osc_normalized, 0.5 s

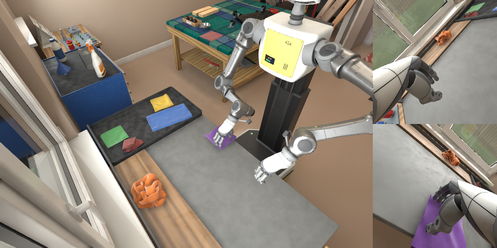R 512 24 21, 2 0 -100, 100 1 2, 71, tips 11 7 134, 25 95 135, 6 94 135, -11 95 131. L 616 375 201, 0 0 -100, -94 33 0, 30, tips 15 -28 135, 24 -74 136, 6 -74 135, -11 -74 132. Base. Camera 1142 609 1061, -37 -59 -72, -81 59 -7

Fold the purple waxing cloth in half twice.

[-0.002, 0.000, -0.026, 0.000, 0.000, 0.000, -0.38, 0.000, 0.000, 0.000, 0.000, 0.000, 0.000, 0.000, 0.000, 0.000, 0.000, 0.000, 0.000, 0.000, 0.000, 0.000, 0.000, 0.000, 0.000, 0.42, 0.000, 0.000, 0.000, 0.000, 0.000, 0.000, 0.000, 0.000, 0.000, 0.000, 0.000, 0.000, 0.000, 0.000, 0.000]
